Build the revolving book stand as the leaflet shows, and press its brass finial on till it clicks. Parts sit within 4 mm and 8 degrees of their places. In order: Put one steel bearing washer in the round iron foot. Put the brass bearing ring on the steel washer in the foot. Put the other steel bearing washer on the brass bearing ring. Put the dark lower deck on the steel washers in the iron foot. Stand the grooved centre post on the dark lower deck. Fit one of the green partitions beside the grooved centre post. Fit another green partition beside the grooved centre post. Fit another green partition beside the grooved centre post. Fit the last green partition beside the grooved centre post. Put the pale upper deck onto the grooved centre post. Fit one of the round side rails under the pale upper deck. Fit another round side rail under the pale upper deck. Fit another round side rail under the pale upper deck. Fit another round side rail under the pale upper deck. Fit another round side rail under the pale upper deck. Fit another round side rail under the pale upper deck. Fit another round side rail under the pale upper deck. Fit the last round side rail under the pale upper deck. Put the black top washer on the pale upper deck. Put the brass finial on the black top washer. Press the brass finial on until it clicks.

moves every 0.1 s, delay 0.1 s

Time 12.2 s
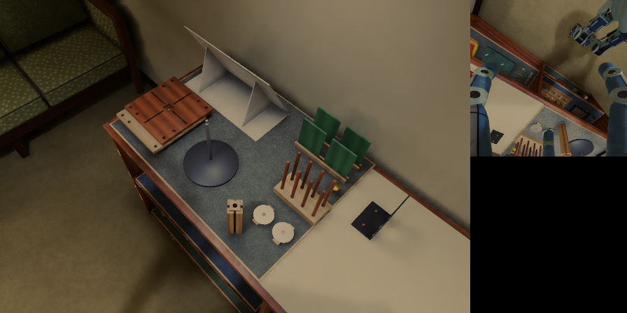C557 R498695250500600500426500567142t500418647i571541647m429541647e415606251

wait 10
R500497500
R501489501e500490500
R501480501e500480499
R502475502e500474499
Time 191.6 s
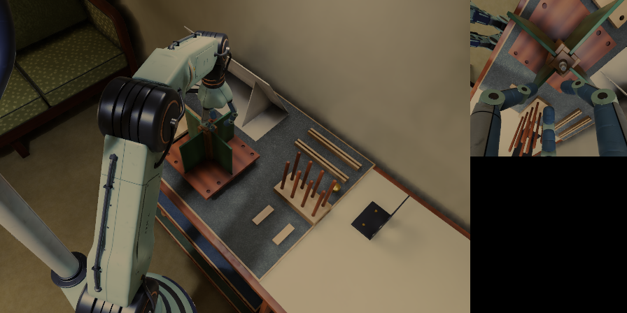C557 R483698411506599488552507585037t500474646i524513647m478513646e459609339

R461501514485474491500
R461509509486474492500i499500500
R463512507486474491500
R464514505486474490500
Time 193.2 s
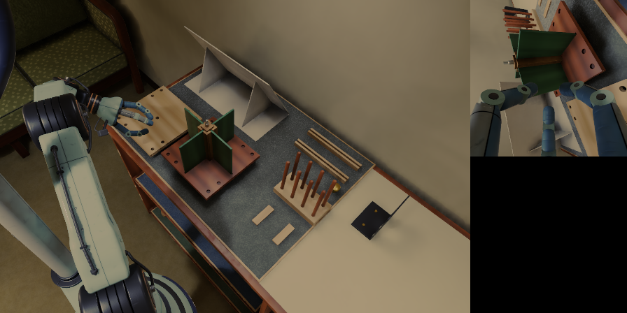C557 R428717420589546497461579547035t500474646i522513646m478513646e407640358

R468523503492477483500
R468526504492477482500
R469528506493477481500
R469531507494477481500
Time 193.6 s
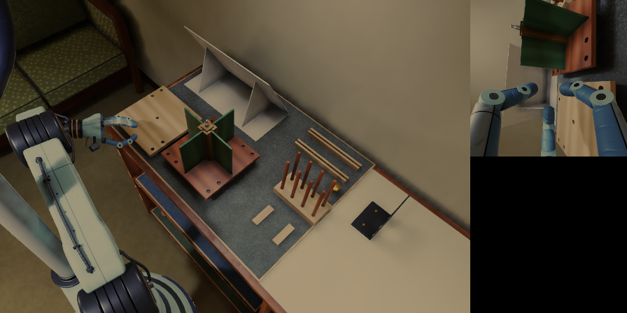C557 R412728422594520529474595519035t500474646i522513646m478513646e391656355

R469534509496477481500
R471539511497477481500
R474540513498479482500
R480536512499484485500
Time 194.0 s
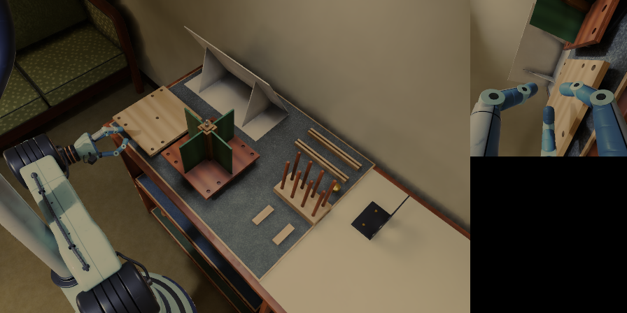C557 R399743427581497558498600508035t500474646i522513646m478513646e383677353

R487526509500489491500
R494514505500494496500
hold
R501500501
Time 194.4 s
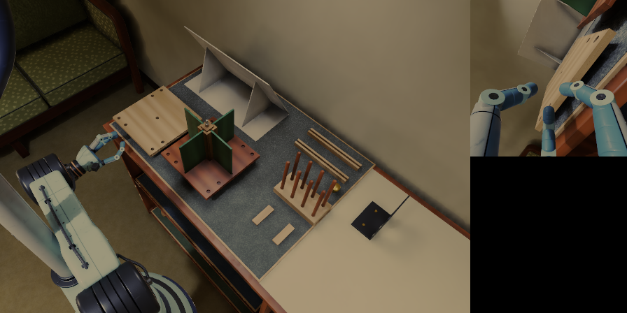C557 R394752431572488568509599508035t500474646i522513646m478513646e383687352

hold
hold
hold
Rt500510502i512507501m487507501
Ri518510503m482510503
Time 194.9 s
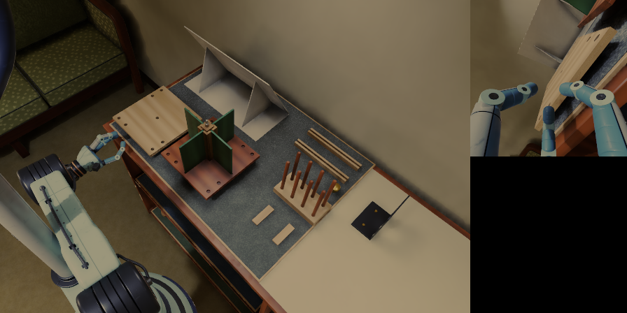C557 R394752431572488569509599508035t500474646i522513646m478513646e383687353

Rt500512501i518510503m482510503
Rt500511498i518510501m482510501
Ri518510499m482510499
Rt500504499i516509499m484509499
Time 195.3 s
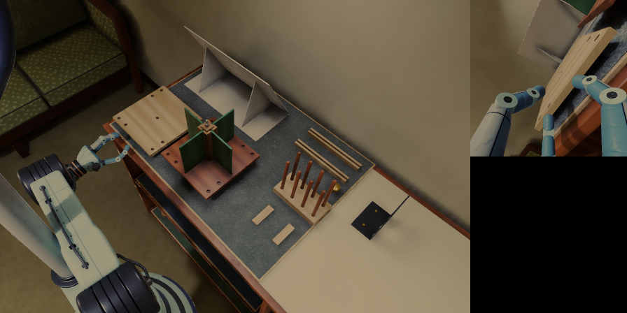C557 R394752431572488569509599508056t500488648i542524649m458524649e383687353

Ri512507499m489507499
Ri508505499m492505499
Ri507504500m494504500
Ri506504500m494503500
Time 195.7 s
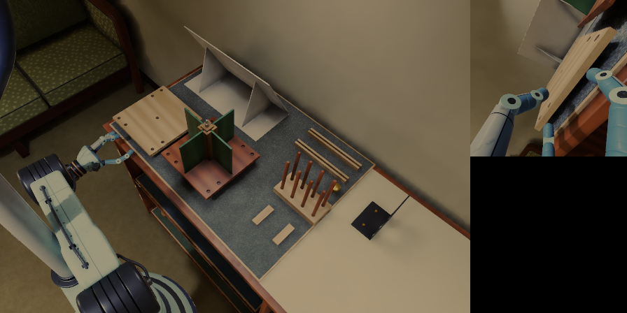C557 R394752431572488569509599508079t500492647i558534648m442534648e383687353

Ri506503500m495503500
Ri506504499m494503499
Ri506504498m494503499
Rm494503499
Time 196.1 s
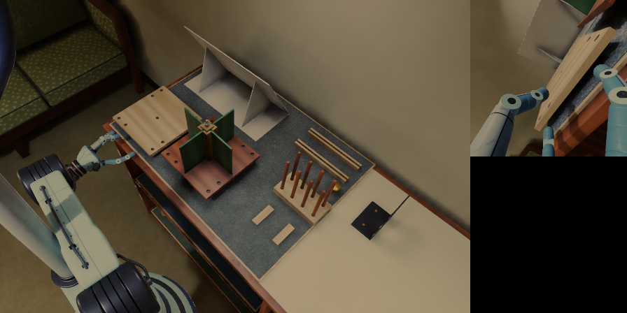C557 R394752431572488569509599508093t500492647i567539648m434538648e383687353

hold
hold
Ri501500500
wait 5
R508503507
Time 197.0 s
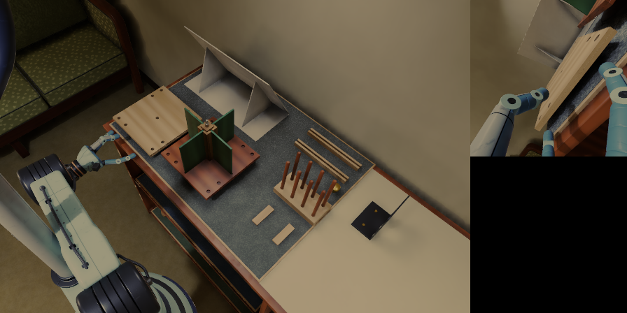C557 R394752431572488569509599508099t500492647i571541646m429541647e383687353

R516506513
R520506517
R520503518
R520501518
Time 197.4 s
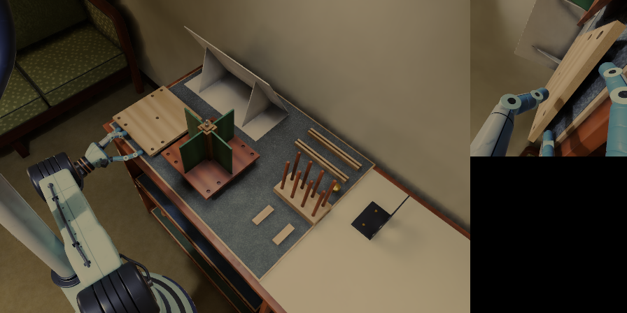C557 R400754437572488568509599508099t500492647i571541647m429541647e387689355

R519500518
R517499517
R515499514
R509499508
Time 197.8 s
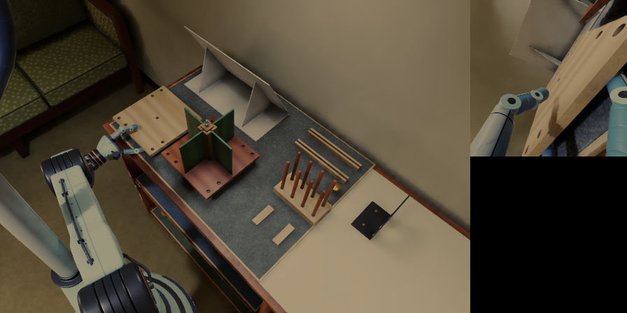C557 R408754444572488568508599508099t500492647i571541647m429541647e393691359

hold
R500499500m501500500
Rm501500499
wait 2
Rt500520485m499500499
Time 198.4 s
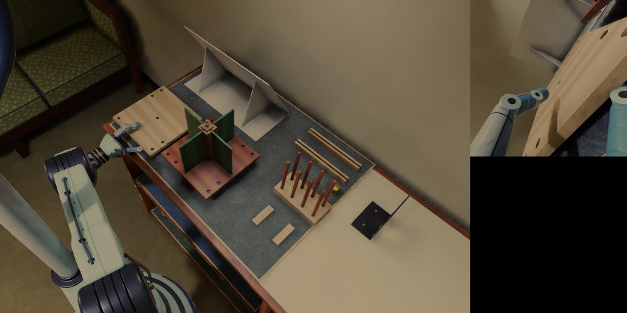C557 R410754446572488569509599508098t500492647i571541647m430541646e394691360

Rt500527479m499500500
Rt500525478m499500501
Rt500519474
Rt500518473i500499501
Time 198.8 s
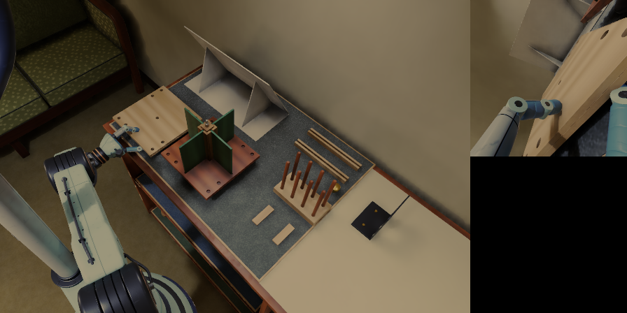C557 R410753446572488569508599508104t500513632i571542646m428543646e395690360

Rt500518473i500497502m502495503
Rt500517472i499494502m504491504
Ri495489503m507486505
Ri494486504m509482506
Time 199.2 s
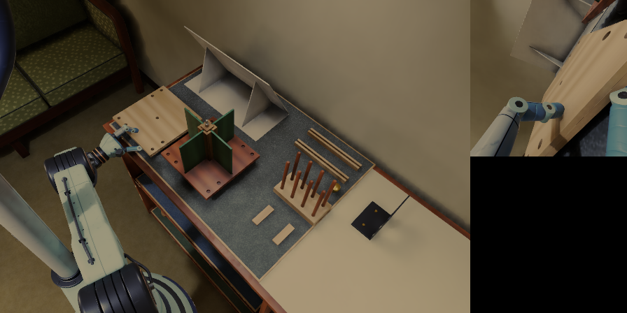C557 R410753446572487569509599509109t500515628i573545645m426546645e395691360

Ri497489503m507484505
hold
hold
R499498499501500499500
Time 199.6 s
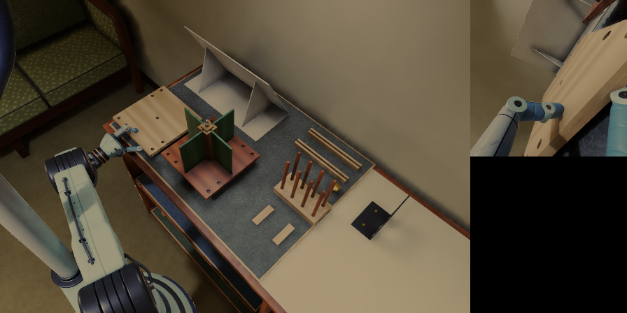C557 R410753446572487569510599509104t500514627i571542646m429542647e395691360

R498494498502500498500
R498488498503500497500
R498483498504500496500
R498482498505500496500
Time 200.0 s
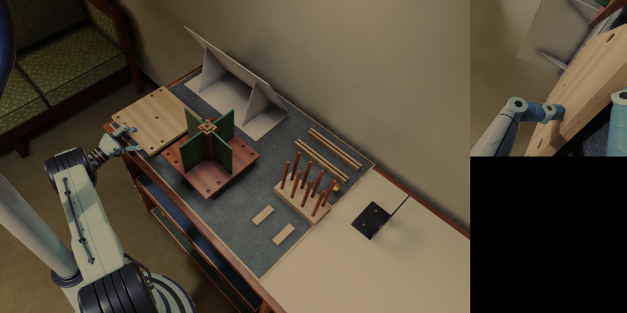C557 R409750445571482568514598512108t500516625i572546645m429545646e395691360

R499483498505500496500
R500489499
R500495500502501498500
hold
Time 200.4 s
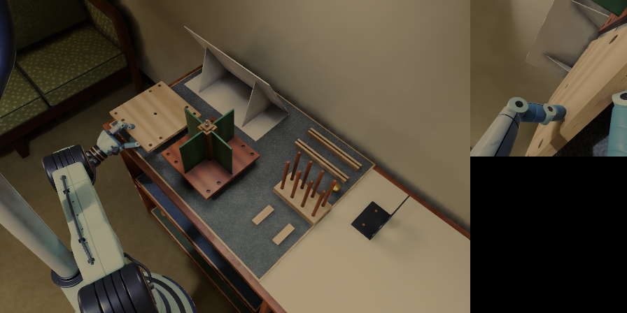C557 R409744445570476567517597516110t500517624i572548645m429546646e394688361

R500499500502500498500
hold
hold
R500484499
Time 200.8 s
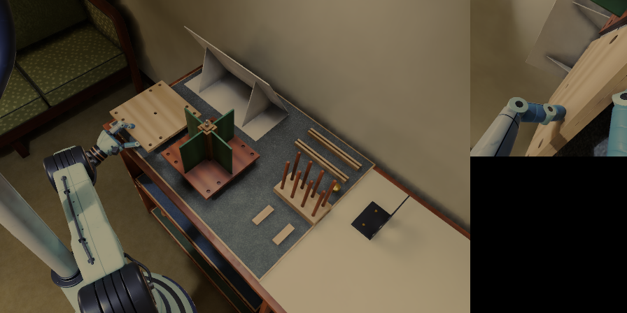C557 R409744445570475567518597517110t500517624i572548645m429546646e395689361

R500468499
R501454498
R503449497
R506447495
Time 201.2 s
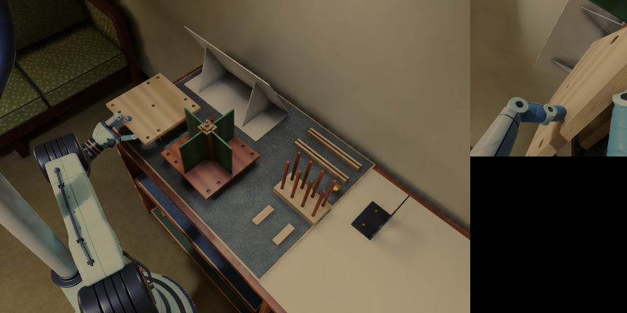C557 R409727444570476568518597517110t500517624i572549644m429547646e395671361

R510449491
R515451487
R521453484
R527459480502501498500
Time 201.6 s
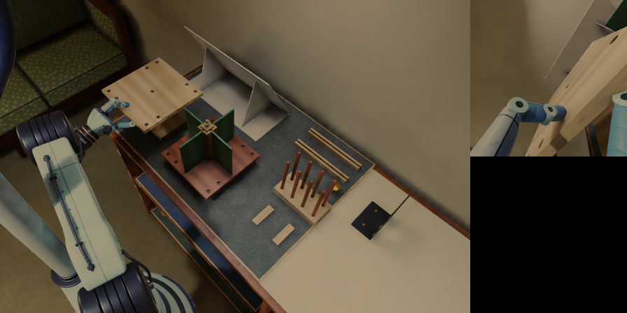C557 R414708440569476568518597516110t500517624i572549644m429547646e398654359

R532466476
R536472472
R539478469501502498500
R539484468
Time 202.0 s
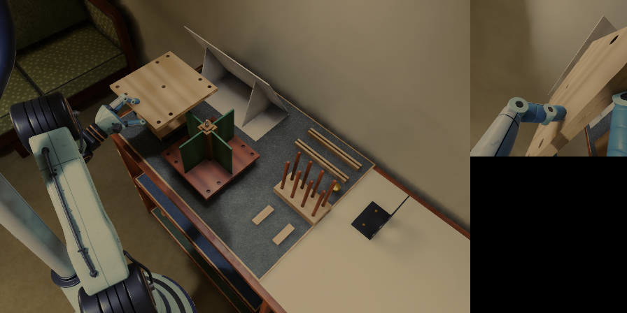C557 R430694427569475568519597516110t500517624i572549644m429547646e408631353

R540487467
R540490467
R541494466
R540498465
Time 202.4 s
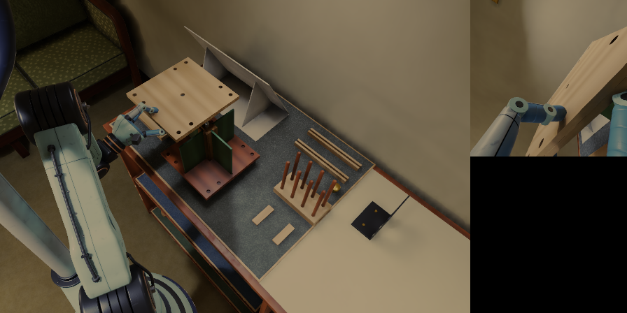C557 R448690413570475567519597516110t500517624i572549644m429547646e418622350

R537500466
R531501472
R522501480
R512501489
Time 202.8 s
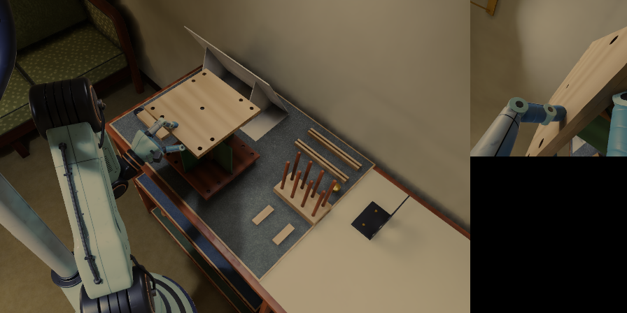C557 R460690402570475567519597516110t500517624i572549644m429547646e424619350

hold
hold
hold
R499507499501501498500
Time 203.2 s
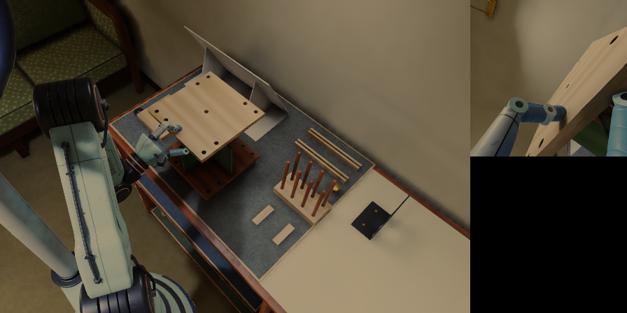C557 R462690400570475567519597516110t500517624i572549644m429547646e425619350

R498514499501502498500
R498516500
R499514500
R500513499
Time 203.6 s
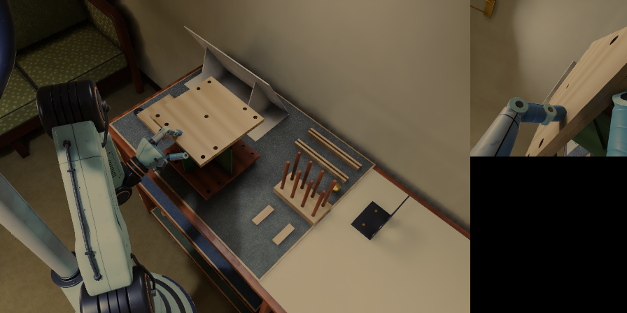C557 R461697400571474565520597516110t500517624i572549644m429547646e423626355

R500512499
R500512500
R500512501
R500510500
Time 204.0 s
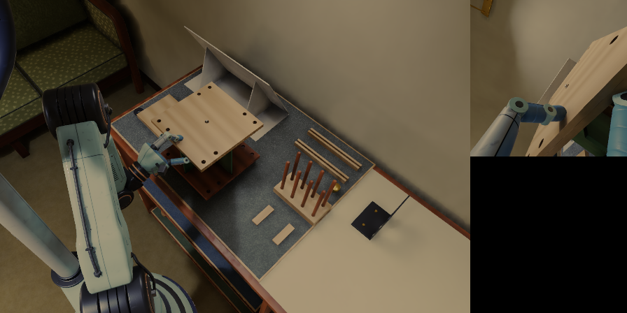C557 R461702400571474565520597516110t500517624i572549644m429547646e422630357

R500507500
R500503500
hold
hold
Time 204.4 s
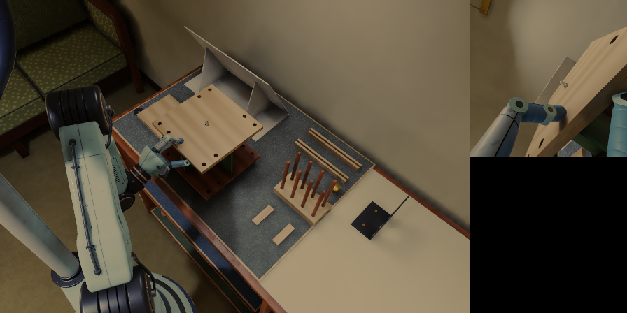C557 R461705400571474565521597516110t500517624i572549644m429546646e421634359

R500500500t500485514i512506492m488506492
Rt500479516i517508488m483509489
Rt500477518i517508488m483509489
R500501500499500500500t500478512i512505491m487506490
Rt500485506i503498499m497499498
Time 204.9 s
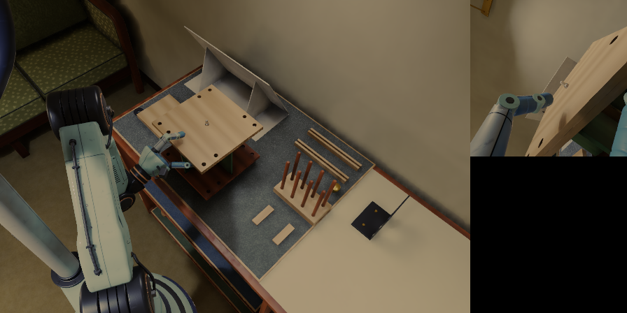C557 R461705400571473565521596516126t500496641i588556634m412555635e421634360

Rt500492503i498496503m498498499
Ri497495504m496500498
Rt500501500m494502495
Rt500502499m496501497
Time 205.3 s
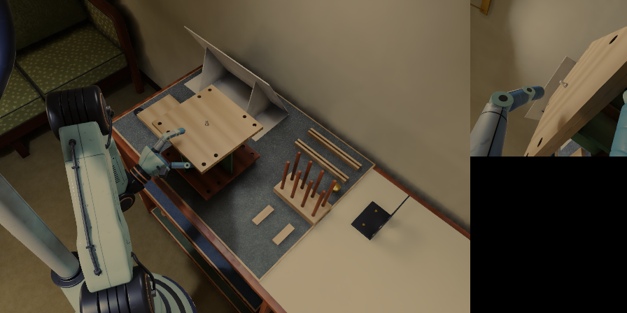C557 R461705400571474565521597516132t500485646i589552635m410553635e421634359

Rt500503498m502498501
Rm503498502
Rm503498502
R499500499t500492503i478487511m523486512
R492503492t500492503i473484511m528484512
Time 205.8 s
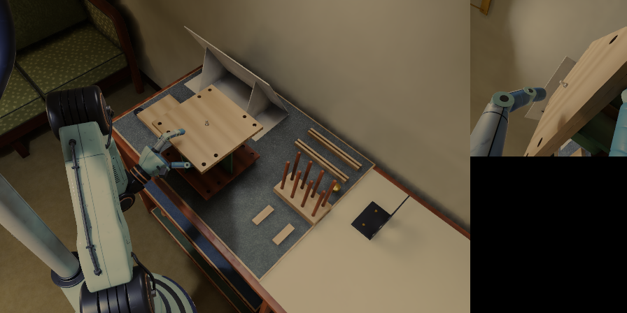C557 R461705400571474565521597516123t500486645i584549639m416549638e421634359

R483506484
R475505477i485490502m515492502
R471500473500501501500i489492501m511493501
R476492471500502502500i489493501m510494500
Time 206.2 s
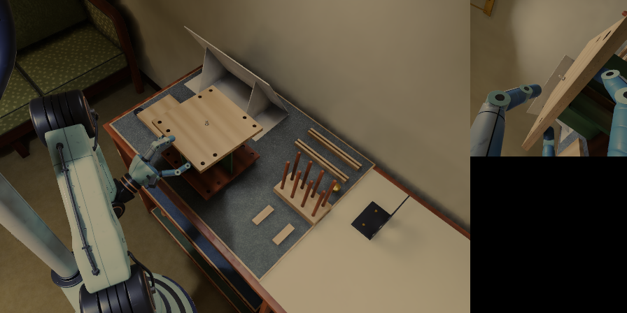C557 R451707390571475565520597516088t500480647i559535646m442534647e409635356

R487484472500503505500i489493501m510494500
R508474478499505511500i490494500m510494500
R528468485499508516500i491494500m510494500
R543473490499510519500i491494500m510494500
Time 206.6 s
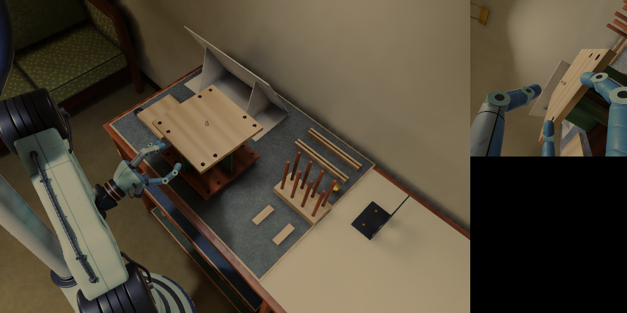C557 R451698381577483562510599514071t500480647i548528647m453527647e406625347

R550482494498511522500i490494500m510494500
R552490496498511523500i490494500m510494500
R554494497498512525500i489494500m510494500
R555497497498513526500i489494500m511494500
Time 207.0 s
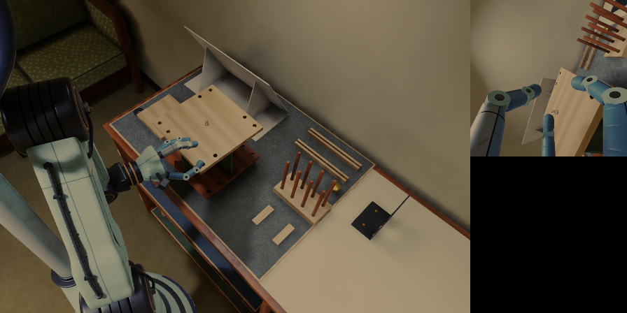C557 R473692378587512548480597512053t500480647i536521647m464520647e428603331

R555498498497513527500i489494500m511494500
R554500498497513528500i489494500m511494500
R554501497498513528500i494497499m505497499
R554503496498513528500t500508497i491495496m509495496
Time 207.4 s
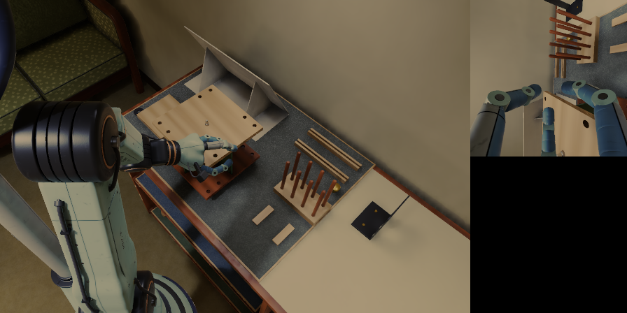C557 R497693377582548530445582517034t500480647i524514647m477513647e446591311

R555505495497513529500t500500499i495497500m504497500
R555507493497513529500t500505497i492495497m508495497
R554509491498513528500t500511494i484491492m516491492
R552511490498512526500t500500501i499499500m501500500
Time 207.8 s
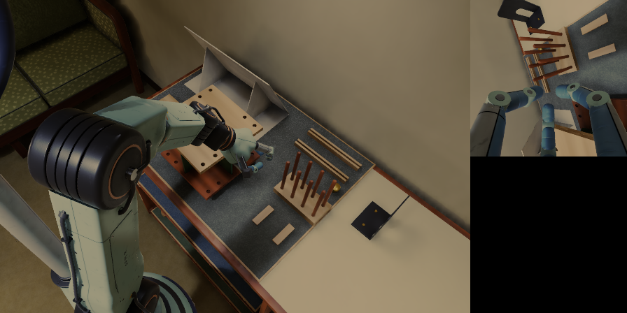C557 R522698373555582512419550529012t500487643i513507643m487507643e458590305

R553514489498512526500t500493504i505503504m495503504
R551516487499511525500t500490504
R549518486499510523500
R547519484498509521500t500498500
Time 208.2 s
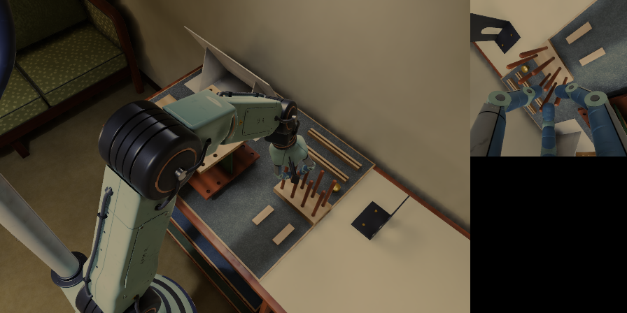C557 R542703368527596504412523542023t500481646i517510646m483510646e471596311

R546520484498508519500
R537517486499506514500
R527513489500505509500
R513506494500503504500
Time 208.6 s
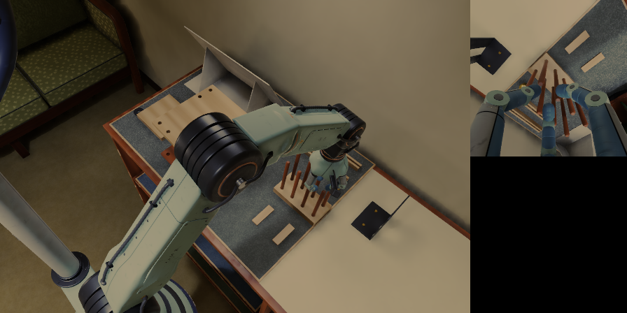C557 R559711362502600500414501551025t500479646i517510647m483510647e492609317

R503502498
hold
hold
R501507501
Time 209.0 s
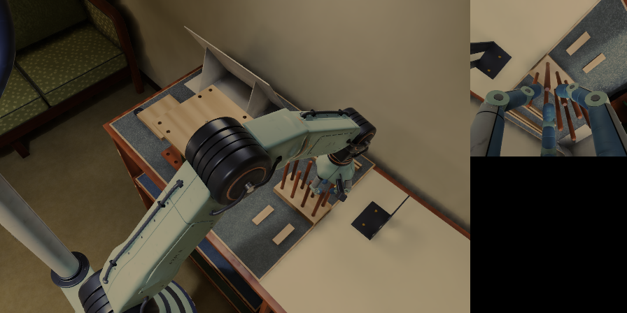C557 R561712361500600500415500553025t500479646i517510647m483510647e496612317

R502515502
R502518502
R500516500
R500511500
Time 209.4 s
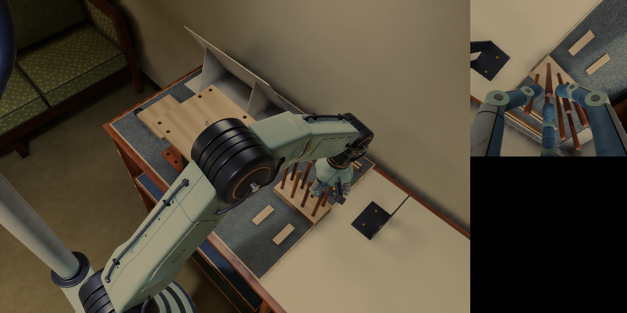C557 R561718362500600500415500553025t500479646i517510647m483510647e497614319

R500505500
R500501500
hold
hold
Rt500509500i492495500m508495500
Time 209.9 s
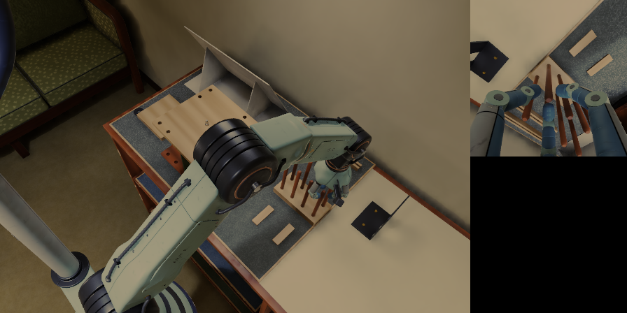C557 R561720362500600500415500553025t500479646i517510647m483510647e498615319

Rt500511500
Ri492495500m508496500
hold
Rt500504500i495497499m505497499
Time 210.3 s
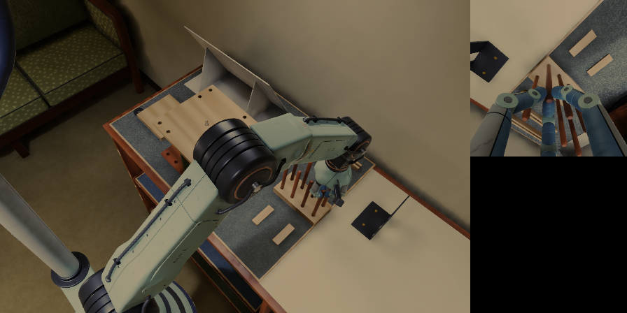C557 R561720362500600500415500553009t500488647i511506648m489506648e498615319

Rt500505499i493496497m507496497
Rt500507498i491495495m509495496
Rt500507496i490494493m511494494
Rt500508495i489494493m513493492
Rt500508494i488494493m513492492
hold
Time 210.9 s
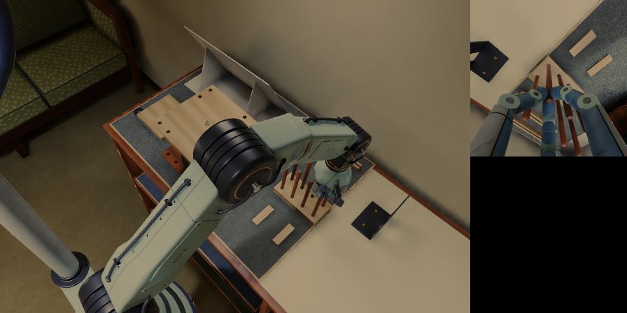C557 R561720362500600500415500553007t500489647i511506647m490506648e498615319

hold
R500487500
R499474500
R495468500
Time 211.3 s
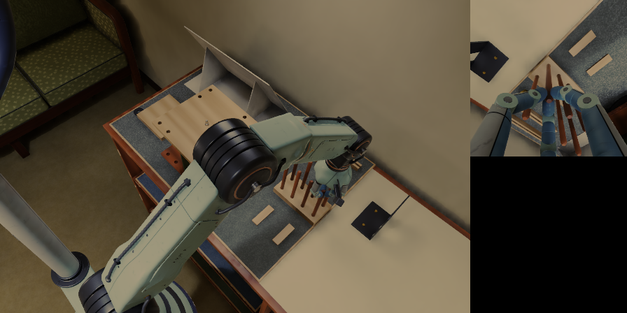C557 R561718362500600500415500553007t500489646i511506647m490505647e498614319

R488467501
R475469503
R462472505
R456472507
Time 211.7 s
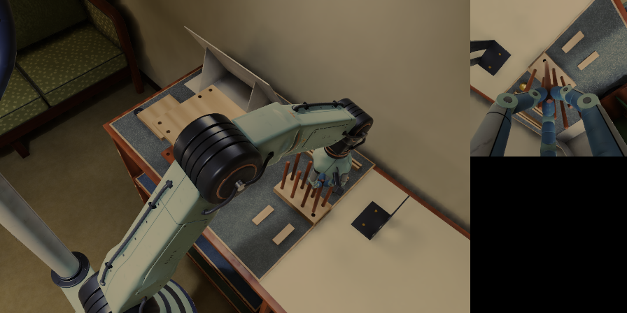C557 R556705362500600500415500553007t500489646i511506647m490505647e490607316

R455471508
R456471510
R457471513
R458471516
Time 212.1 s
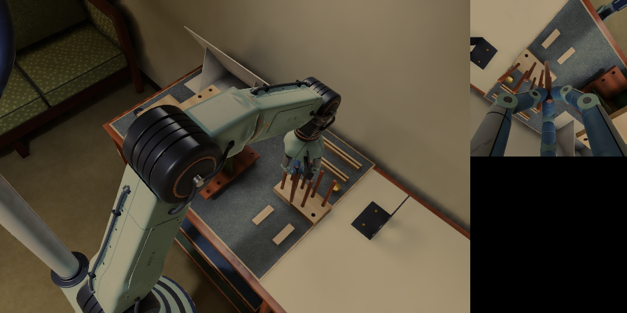C557 R537692366501600500415500553007t500489646i511506647m490505647e476597311

R460470518
R460470519
R461470520
R462469522
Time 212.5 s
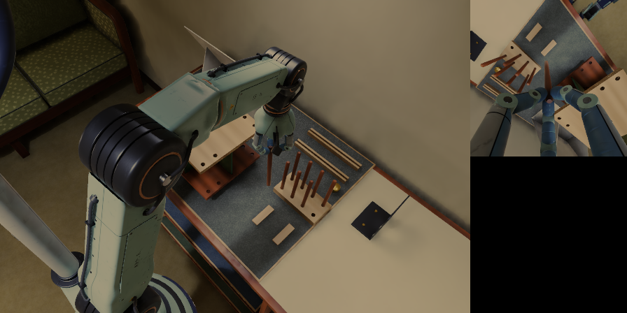C557 R517678374501600500415501553007t500489646i511506647m490505647e464592307

R462470523
R461472524
R460475524
R459479524
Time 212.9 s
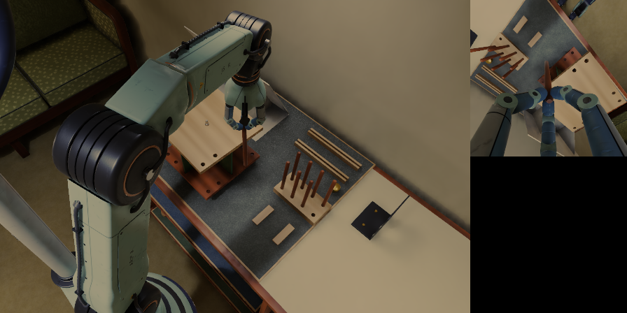C557 R500665384501600500415501553007t500489646i511506647m490505647e459591307

R457482525
R455486526
R455490525
R454494525
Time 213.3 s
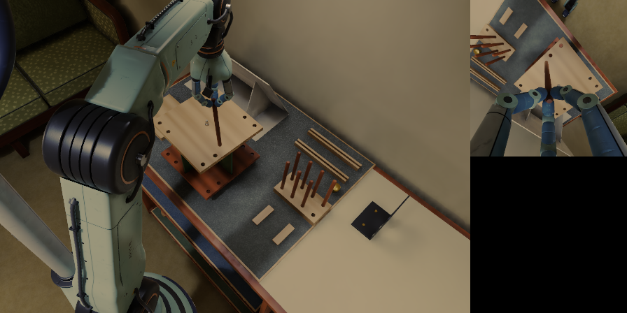C557 R481658395501600500415501553007t500489646i511506647m490505647e455592312

R454498525
R454502525
R454505525
R453507524
